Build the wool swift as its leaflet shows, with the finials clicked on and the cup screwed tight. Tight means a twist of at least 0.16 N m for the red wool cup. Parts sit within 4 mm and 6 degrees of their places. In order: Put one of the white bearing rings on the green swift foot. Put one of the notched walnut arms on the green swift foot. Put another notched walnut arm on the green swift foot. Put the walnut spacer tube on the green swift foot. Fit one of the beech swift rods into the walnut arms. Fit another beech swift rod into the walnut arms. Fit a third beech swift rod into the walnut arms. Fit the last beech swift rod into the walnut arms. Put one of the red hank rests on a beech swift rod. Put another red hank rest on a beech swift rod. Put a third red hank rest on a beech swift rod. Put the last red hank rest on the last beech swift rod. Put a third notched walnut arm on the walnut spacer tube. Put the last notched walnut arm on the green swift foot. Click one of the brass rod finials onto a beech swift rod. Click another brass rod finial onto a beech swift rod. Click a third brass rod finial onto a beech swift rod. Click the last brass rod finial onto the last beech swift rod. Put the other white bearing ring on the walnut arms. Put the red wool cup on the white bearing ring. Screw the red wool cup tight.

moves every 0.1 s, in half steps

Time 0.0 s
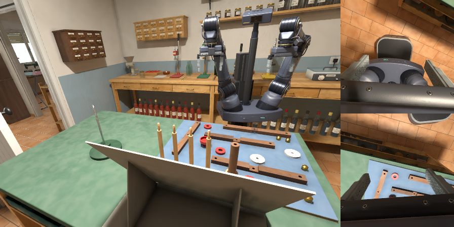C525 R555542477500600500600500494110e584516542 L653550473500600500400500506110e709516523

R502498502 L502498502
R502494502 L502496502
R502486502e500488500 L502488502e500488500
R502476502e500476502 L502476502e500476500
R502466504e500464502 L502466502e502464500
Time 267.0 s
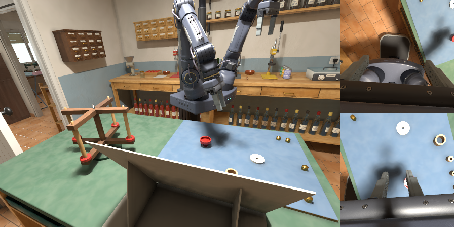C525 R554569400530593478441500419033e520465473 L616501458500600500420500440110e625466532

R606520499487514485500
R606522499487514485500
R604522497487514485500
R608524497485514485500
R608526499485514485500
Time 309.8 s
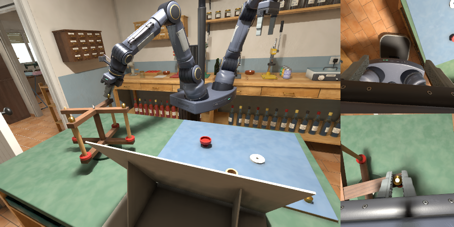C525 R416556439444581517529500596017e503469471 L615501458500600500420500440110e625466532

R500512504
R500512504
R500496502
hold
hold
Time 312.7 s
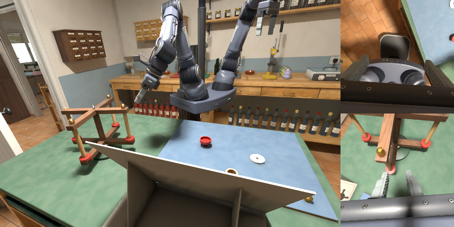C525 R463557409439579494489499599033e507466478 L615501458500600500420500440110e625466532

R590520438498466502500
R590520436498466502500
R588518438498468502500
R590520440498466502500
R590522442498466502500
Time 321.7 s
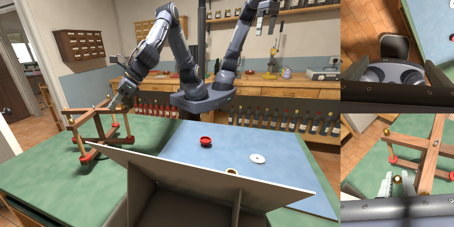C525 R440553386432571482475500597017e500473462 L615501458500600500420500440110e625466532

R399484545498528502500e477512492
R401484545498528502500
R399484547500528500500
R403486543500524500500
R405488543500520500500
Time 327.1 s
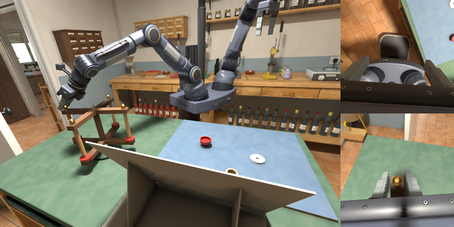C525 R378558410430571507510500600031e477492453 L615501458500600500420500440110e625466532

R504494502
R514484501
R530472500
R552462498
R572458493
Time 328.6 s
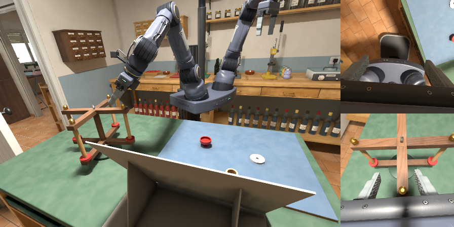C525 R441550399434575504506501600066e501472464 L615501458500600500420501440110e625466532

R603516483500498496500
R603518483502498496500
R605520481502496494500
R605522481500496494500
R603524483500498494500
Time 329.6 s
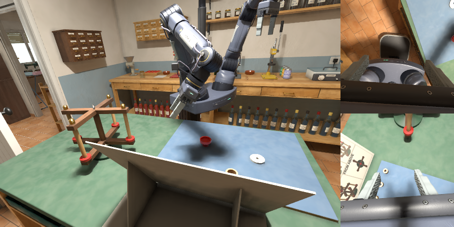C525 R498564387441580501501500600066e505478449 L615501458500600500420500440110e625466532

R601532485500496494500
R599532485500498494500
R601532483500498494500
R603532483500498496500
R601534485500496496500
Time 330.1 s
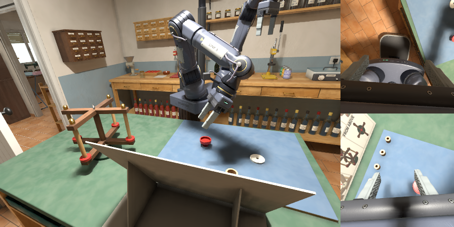C525 R529574381445583499499500600066e515486435 L615501458500600500420500440110e625466532

R595536485500496494500e543544451
R597538483500498494500e547550451
R593538484500498496500
R599540483500496496500
R599542483500498496500
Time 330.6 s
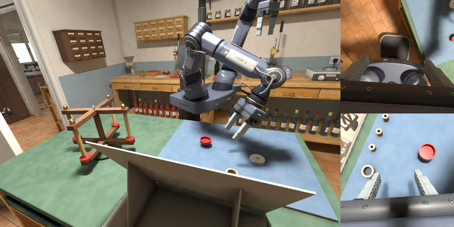C525 R556585376448585498496500600066e529499422 L615501458500600500420500440110e625466532

R599546483500498496500
R593548482
R581550484
R565548489
R544544495
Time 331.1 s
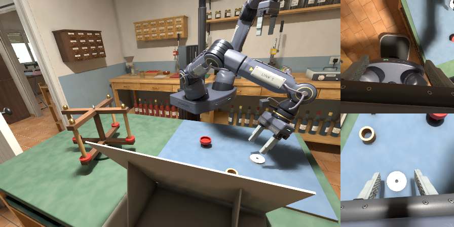C525 R576598371449586498496499600066e549515416 L616501458500600500420500440110e625466532

R522534498
R506516500
hold
R500498502
hold
R500502502
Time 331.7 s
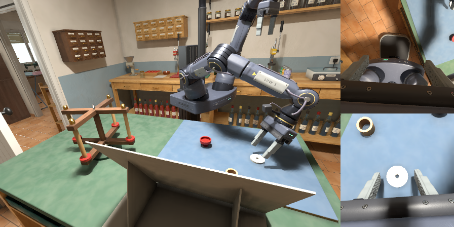C525 R579602371449586498495500600066e552519416 L615501458500600500420500440110e625466532

R496518500500500498500
R492534499
R490538499e495526490
R490532501e495524490
R494520502
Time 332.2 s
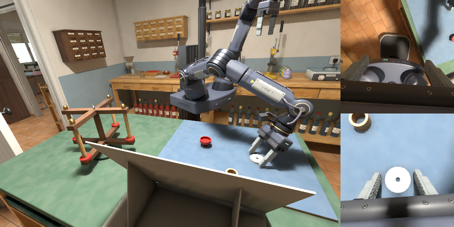C525 R578611370450587498496500600066e551524414 L615501458500600500420500440110e625466532

hold
R500498502
R500498502500500500460
R500498502500500500460
R500498502500500500460
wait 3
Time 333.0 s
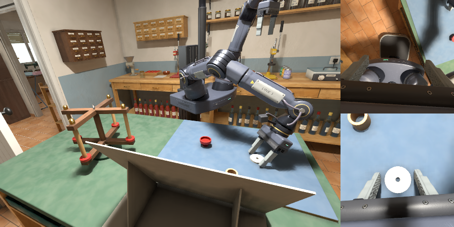C525 R578611370450587498495500600065e551524414 L615501458500600500420500440110e625466532

hold
R498498504498500500460
R498498504498500500490
R500498502500500500490
R500498502500500500490
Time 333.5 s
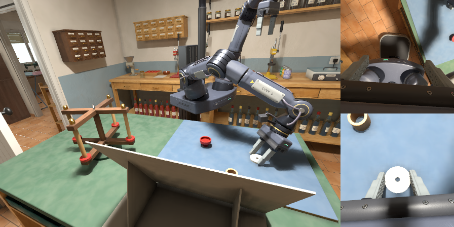C525 R577611370450587498496500600047e551524414 L615501458500600500420500440110e625466532

R500498502
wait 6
R498498502
hold
hold
hold
R498480504
R494460504
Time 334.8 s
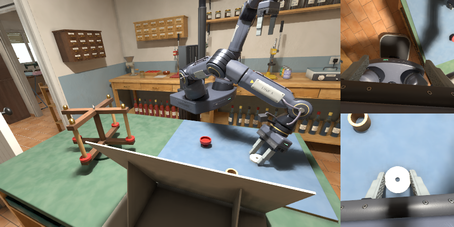C525 R577610370450586498495500600047e550523414 L616501458500600500420500440110e625466532

R478442507
R461432511
R439428516
R425432519
R417436520502502500500e427440523
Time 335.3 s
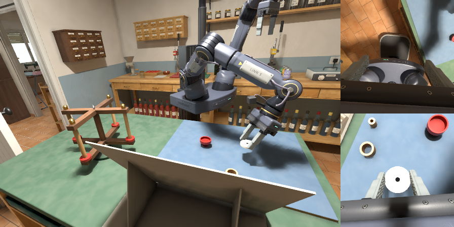C525 R564593373450587497495501600047e538507418 L615501458500600500420500440110e625466532

R415442522e428446527
R413444524500504500500e432446535
R414446526
R409448524500504502500
R405450521
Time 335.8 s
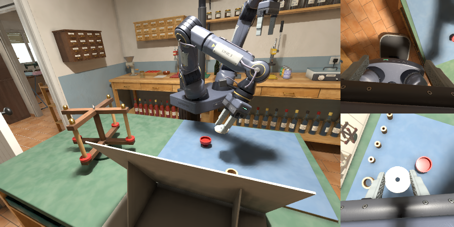C525 R540578379450587498498501600047e519491429 L615501458500600500420500440110e625466532

R405454519502504500500
R403456521
R403458523500502500500
R401460525500504502500
R403464523
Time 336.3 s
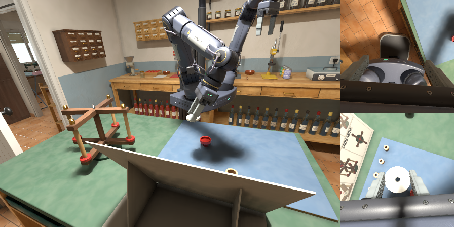C525 R514567384450587501501500600047e507480444 L615501458500600500420500440110e625466532

R403464521500502500500
R403464521498504500500
R403466523
R401470523500502500500
R401472523500504500500
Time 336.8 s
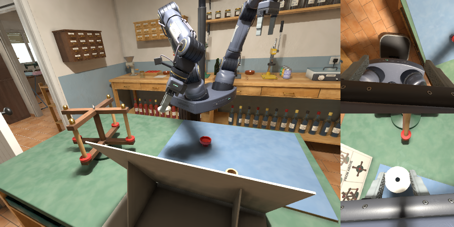C525 R489559389450587501503500600047e503473459 L615501458500600500420500440110e625466532

R399470523
R399470523500502502500
R403472525500504500500
R402476527
R402480527500502502500
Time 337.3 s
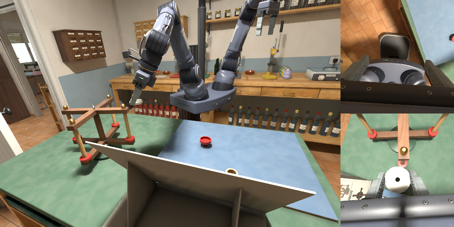C525 R461552395451587503506500600047e502471465 L615501458500600500420500440110e625466532

R404482527500502502500
R399482525500504500500
R399482519
R397490519498502502500
R397500519498502502500e467522484
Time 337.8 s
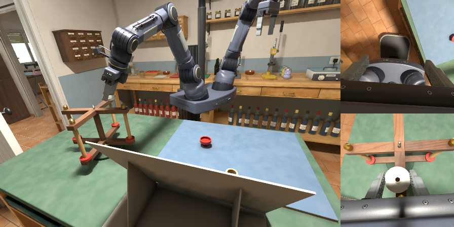C525 R431548401451587505509500600047e498473463 L615501458500600500420500440110e625466532

R407508520
R417514522
R445518514
R469520510
R486512507
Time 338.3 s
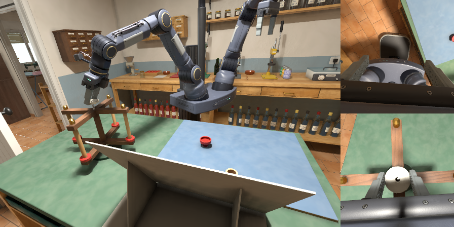C525 R412552405450587505509500600047e491479459 L615501458500600500420500440110e625466532

hold
hold
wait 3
R502502502
R504506502
R502510504
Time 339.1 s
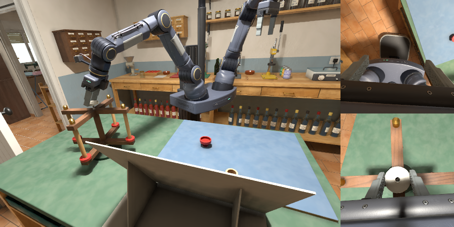C525 R412553405450587505509500600047e490479459 L615501458500600500420500440110e625466532

R502510504
R500508504
R500508502
R500508502
R502506502
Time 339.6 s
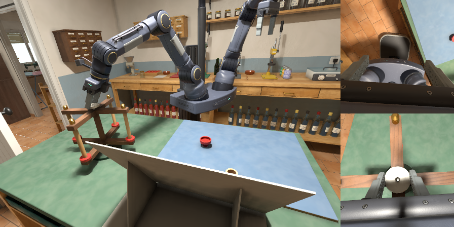C525 R412556405450587505509500600047e490480459 L615501458500600500420500440110e625466532

R500506502
R500508504
R500510502
R498508502
R498504502
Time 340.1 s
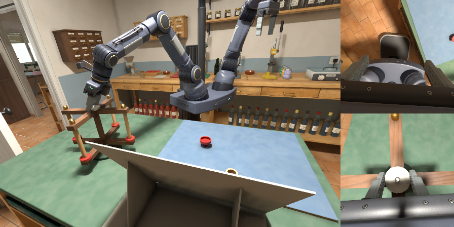C525 R412559405450587505509500600047e489480458 L615501458500600500420500440110e625466532

hold
hold
R500498502
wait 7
R500498502500500500516
hold
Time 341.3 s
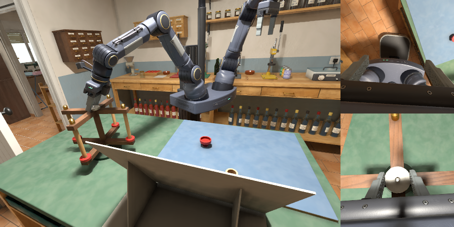C525 R412559405450587505509500600047e489480458 L615501458500600500420500440110e625466532

hold
hold
hold
hold
hold
R506488504
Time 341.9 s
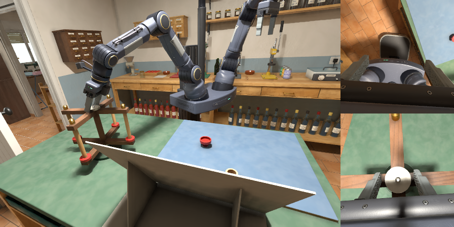C525 R412559405450587505509500600063e489480458 L615501458500600500420500440110e625466532

R514474503
R532464502
R552462500
R574472499500500496500
R594488498499500492505
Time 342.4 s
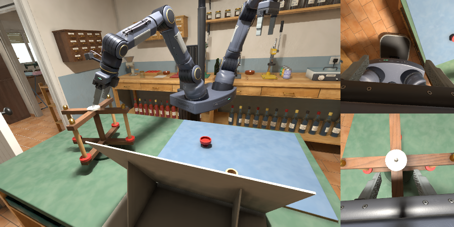C525 R426551404452588505509500600063e495475462 L615501458500600500420500440110e625466532

R604504497499502490500
R608514495499502486500
R606524497499500484500
R606534499499500484500
R608540499499500484500
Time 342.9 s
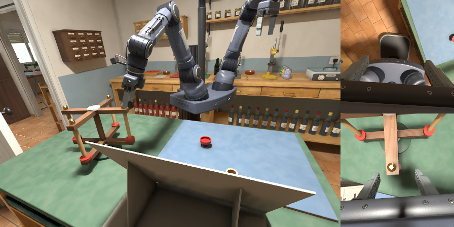C525 R455558402463593504510500600068e501471467 L615501458500600500420501440110e625466532

R606540499499502484500
R602540499499502484500
R606544499497500484500
R604546499497500484500
R604546497499500484500
